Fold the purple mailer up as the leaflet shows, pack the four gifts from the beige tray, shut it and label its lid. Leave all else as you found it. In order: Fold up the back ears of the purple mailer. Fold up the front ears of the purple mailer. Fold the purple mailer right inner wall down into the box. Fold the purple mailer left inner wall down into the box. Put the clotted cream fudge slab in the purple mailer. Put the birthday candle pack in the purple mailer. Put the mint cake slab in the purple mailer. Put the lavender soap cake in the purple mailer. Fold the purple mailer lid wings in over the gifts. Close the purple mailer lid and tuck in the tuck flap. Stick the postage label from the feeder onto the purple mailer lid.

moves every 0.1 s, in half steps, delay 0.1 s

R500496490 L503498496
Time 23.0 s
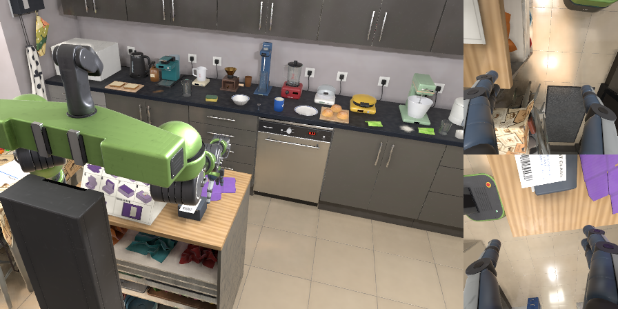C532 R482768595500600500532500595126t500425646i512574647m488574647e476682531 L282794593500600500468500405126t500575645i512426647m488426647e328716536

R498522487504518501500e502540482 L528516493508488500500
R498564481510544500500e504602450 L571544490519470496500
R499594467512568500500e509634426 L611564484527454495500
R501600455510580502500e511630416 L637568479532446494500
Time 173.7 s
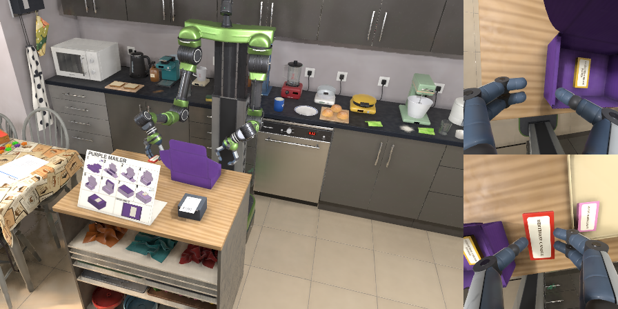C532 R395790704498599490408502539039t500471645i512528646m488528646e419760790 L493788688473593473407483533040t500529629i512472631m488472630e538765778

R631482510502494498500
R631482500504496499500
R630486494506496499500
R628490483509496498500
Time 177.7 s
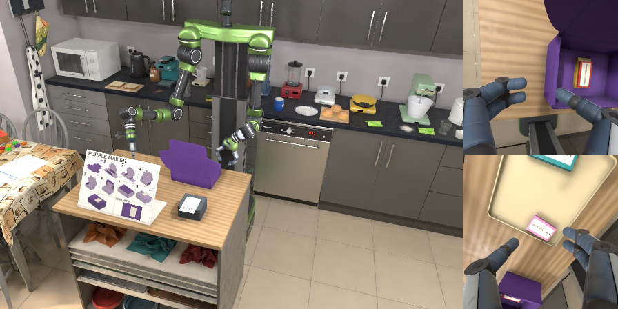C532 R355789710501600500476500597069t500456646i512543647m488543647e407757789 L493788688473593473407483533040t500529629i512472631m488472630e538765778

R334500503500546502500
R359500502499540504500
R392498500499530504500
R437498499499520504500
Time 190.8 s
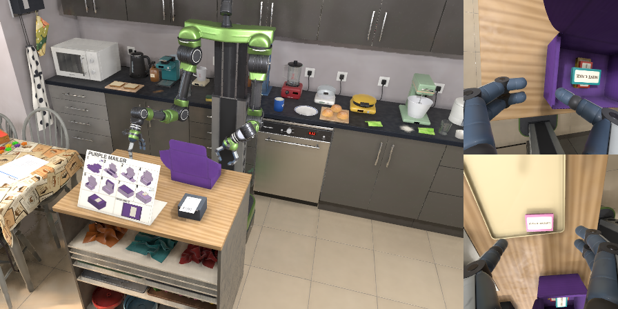C532 R363789712501600500534499594108t500437645i512562647m488562647e417761795 L493788688473593473407483533040t500529629i512472631m488472630e538765778

hold
hold
R504530499t500504500i500496500m500496500
R505558497t500505500i500495500m500495500
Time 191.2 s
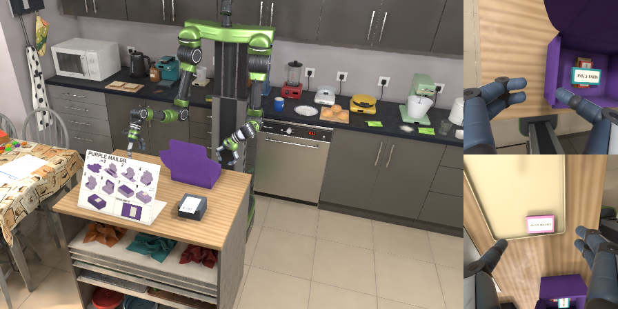C532 R362789712500600500535500594108t500437645i512562647m488562647e417761795 L493788688473593473407483533040t500529629i512472631m488472630e538765778

R505582495t500505500i500495500m500495500
R505586495t500505500i500495500m500495500
R505590497500498502500t500501500i500499500m500499500
R504586501t500505501i500496501m500496501
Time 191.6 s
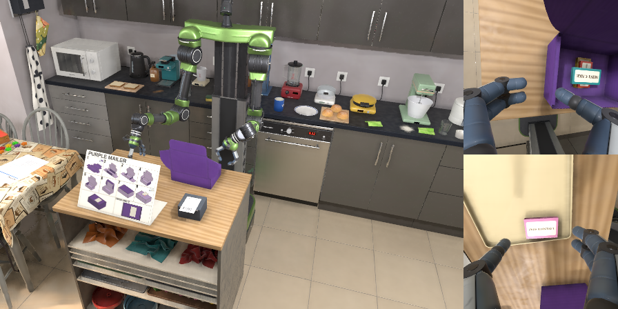C532 R363801711500600501535499594097t500442645i512557647m488557646e418762796 L493788688473593473407483533040t500529629i512472631m488472630e538765778

R502568502t500502500i500497500m500497500
R502544502t500506500i500496500m500496500
R502522502t500510500i500493500m500492500
Rt500499500i500500499m500500499
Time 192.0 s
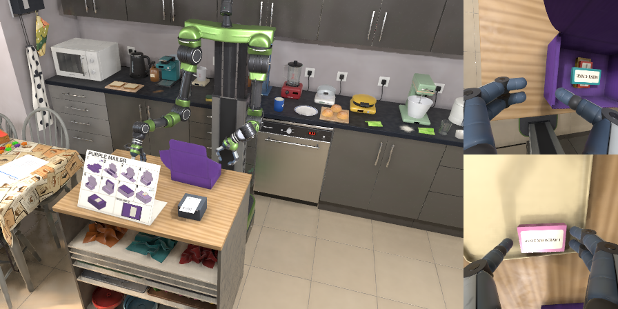C532 R363813711500600501534499594089t500446646i512553647m488553647e419762798 L493788688473593473407483533040t500529629i512472631m488472630e538765778

Ri500501500m500501500
Rt500494500
Rt500496499i500502500
Rt500499499i500502500m500502500
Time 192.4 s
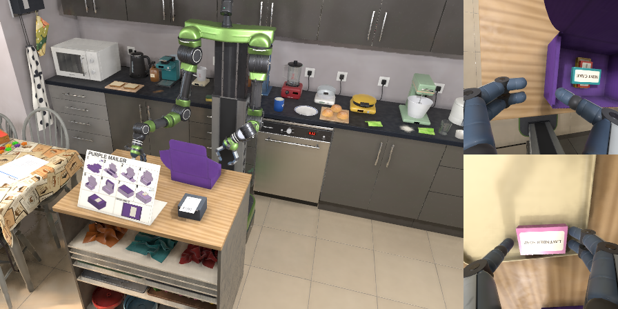C532 R363814711499600500534500594088t500446646i512552646m488552646e419762798 L493788688473593473407483533040t500529629i512472631m488472630e538765778

Rt500504500i500495500m500495500
Rt500506500m500494500
R502502502t500506500
Rt500506500i500494500m500494500
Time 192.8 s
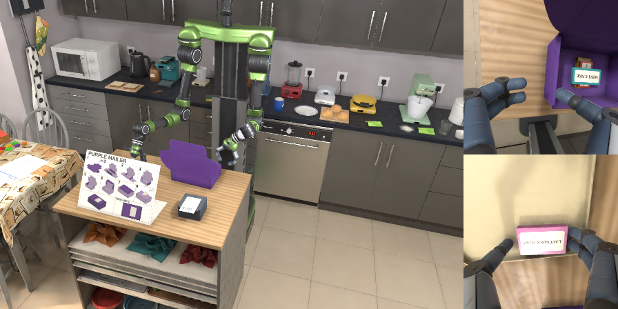C532 R363814711500600501534499594086t500447645i512551646m488550646e419762798 L493788688473593473407483533040t500529629i512472631m488472630e538765778

Rt500506500i500494500m500494500
Rt500506500
Rt500506501i500494501m500494501
Rt500506501m500494501
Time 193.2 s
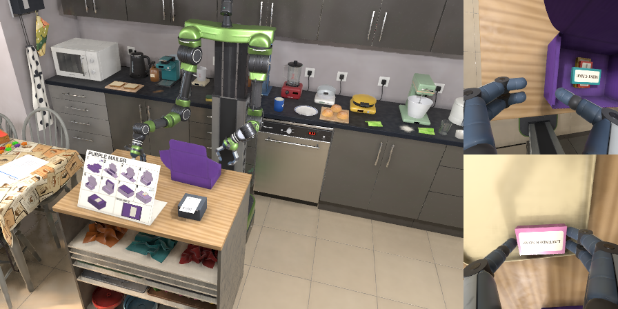C532 R363814711499600501534500594075t500454645i512547646m488546646e419762798 L493788688473593473407483533040t500529629i512472631m488472630e538765778

Rt500501500i500499500
Rt500503500i500497500m500497500
Rt500509499i500493500m500494500
Rt500514499i500490500m500490500
Rt500515498i500489499m500489499
Ri500487499m500487499
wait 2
R502458502
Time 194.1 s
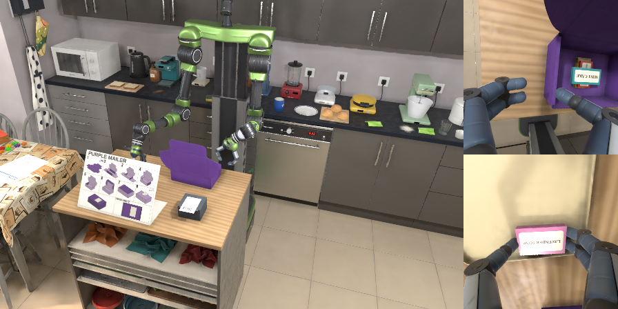C532 R363814711500600501534500594070t500458645i512545646m488544646e419762798 L493788688473593473407483533040t500529629i512472631m488472630e538765778

R505416503498498500500
R524388501498488500500
R550392504500478500500
R576416505500466500500
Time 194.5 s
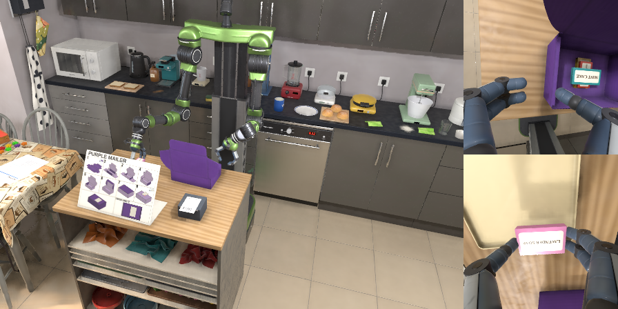C532 R365802711500600500531500595070t500457645i512545646m488544646e419762798 L493788688473593473407483533040t500529629i512472631m488472630e538765778

R591440504500458500500
R600460502500452498500
R600468498502450498500
R599474496502450498500
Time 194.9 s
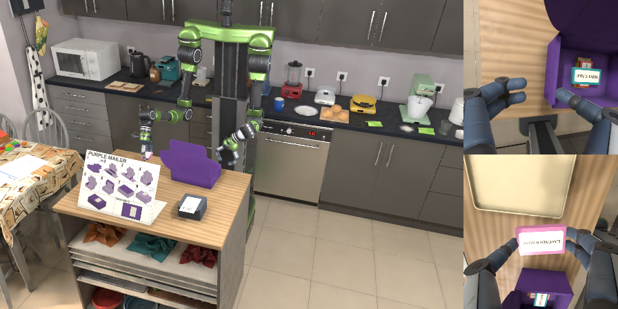C532 R380791711499600500507500600070t500457645i512545646m488544646e423763800 L493788688473593473407483533040t500529629i512472631m488472630e538765778

R599478494500452500500
R600484492500452498500
R600488490500452498500
R598492489500450498500
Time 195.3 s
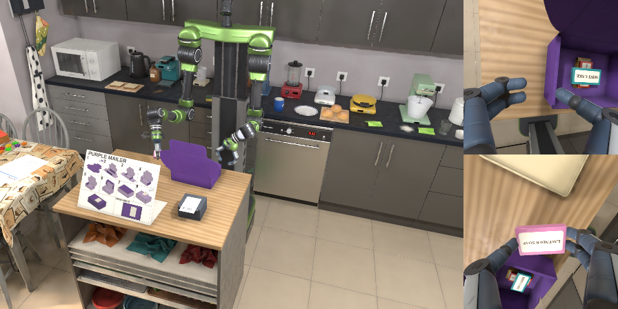C532 R397788710499600500479500598070t500457645i512545646m488544646e426764801 L493788688473593473407483533040t500529629i512472631m488472630e538765778

R597496487500450498500
R595498487500450498500
R595500485500452498500
R595502483500452500500
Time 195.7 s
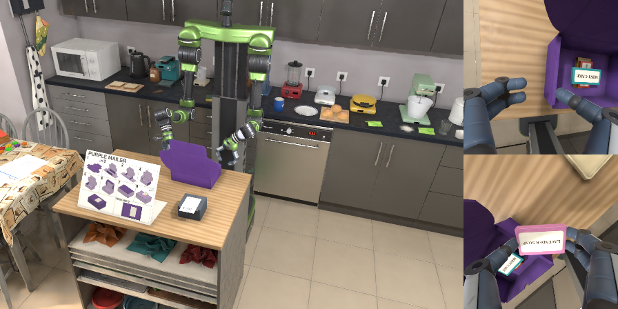C532 R413788707499600501452499588070t500457645i512545646m488544646e428764800 L493788688473593473407483533040t500529629i512472631m488472630e538765778

R594502480498452500500
R594504480500452498500
R592504478500452498500
R593502476500452498500
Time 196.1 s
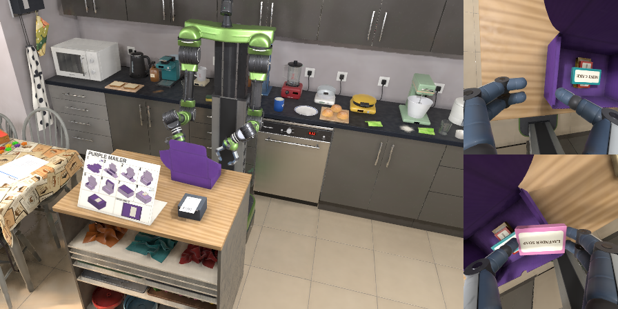C532 R429788704499600500429499571070t500457645i512545646m488544646e430763797 L493788688473593473407483533040t500529629i512472631m488472630e538765778

R591502474500452498500
R591500472500452498500
R588498471500452498500
R572498476498460498500
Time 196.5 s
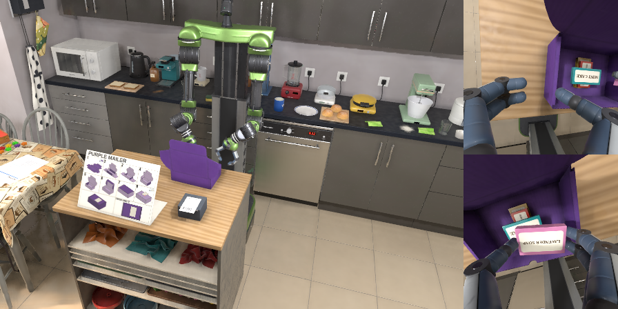C532 R444789699499600501412499548070t500457645i512545646m488544646e432761790 L493788688473593473407483533040t500529629i512472631m488472630e538765778

R553498482498470500500
R531498490
hold
R504498501500498498500
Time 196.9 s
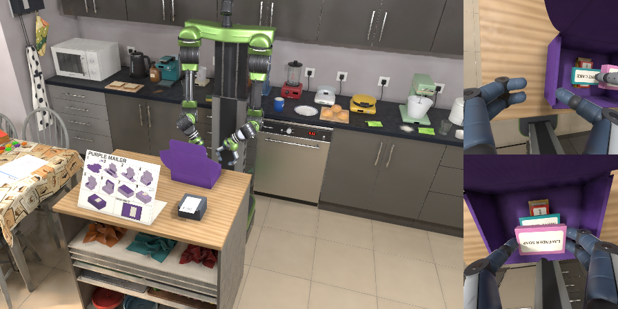C532 R453789696499600500406499533070t500457645i512545646m488544646e435759784 L493788688473593473407483533040t500529629i512472631m488472630e538765778

R500498502
hold
hold
R500530502
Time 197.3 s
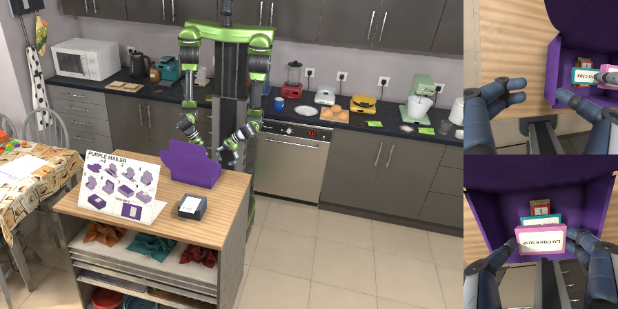C532 R453789696500600500405500533070t500457645i512545646m488544646e435759784 L493788688473593473407483533040t500529629i512472631m488472630e538765778

R500560500500498500500
R500586502
R500588500
R500570502
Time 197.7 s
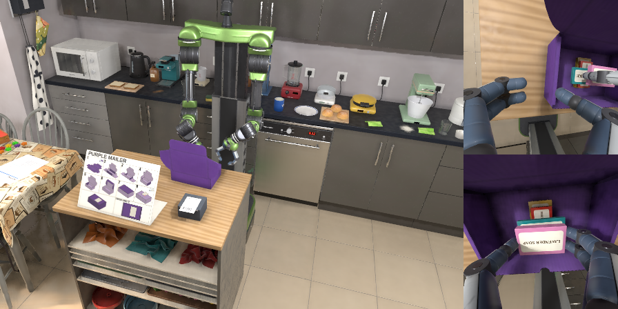C532 R453799695500600501405500532070t500457645i512545646m488544646e435760785 L493788688473593473407483533040t500529629i512472631m488472630e538765778

R500546502
R501522504
hold
hold
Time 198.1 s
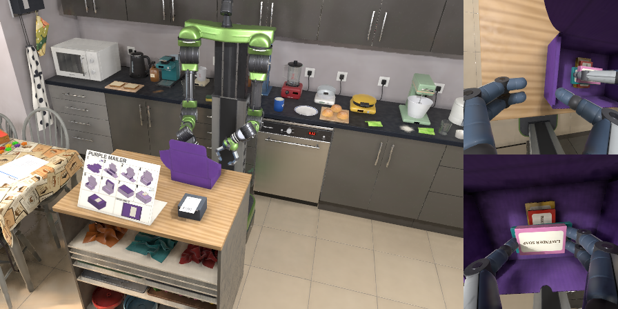C532 R453806695500600500405500532070t500457645i512545646m488544646e435760787 L493788688473593473407483533040t500529629i512472631m488472630e538765778

R500504502
R500504502500498500500
hold
hold
hold
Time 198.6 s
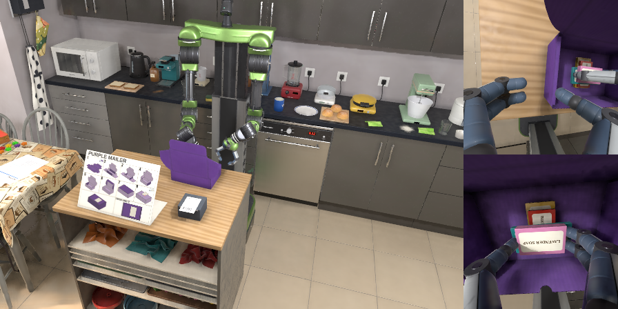C532 R453806695499600500405499531070t500457645i512545646m488544646e435760787 L493788688473593473407483533040t500529629i512472631m488472630e538765778

R500498502
hold
hold
hold
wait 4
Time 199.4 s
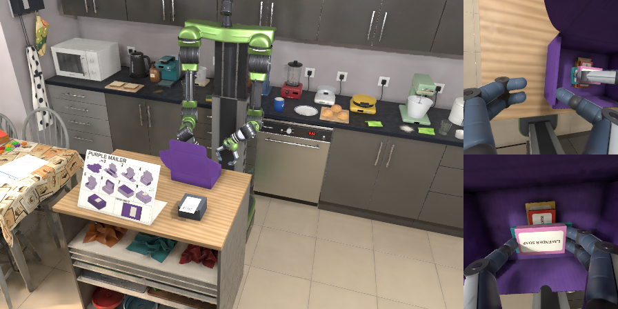C532 R453806695500600500405500531070t500457645i512545646m488544646e435760787 L493788688473593473407483533040t500529629i512472631m488472630e538765778

Rt500510500i500491500m500491500 L500494480484510517500
Rt500503500i500498500m500497500 L501488457469518532500
Rt500499500i500501500m500501500 L500486441456524544500
R500490502t500498500i500502500m500503500 L501484435451526549500
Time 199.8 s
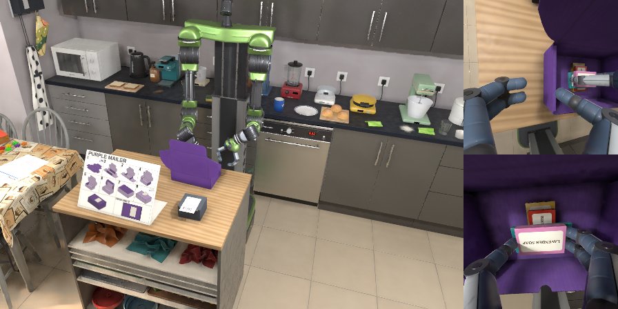C532 R453806695500600500405500531071t500456645i512545646m488544646e435760787 L493787684461586466412477541040t500529629i512472631m488472630e539765778

R495450503496498501500t500497500i500503500m500504500 L501484433451528551500
R487406503487496502500t500495500i500505500m500504500 L502484431451528551500
R460392506469488504500t500494500 L500484431451528551500
R433406509448478504500t500496500i500502500 L497484432449526551500
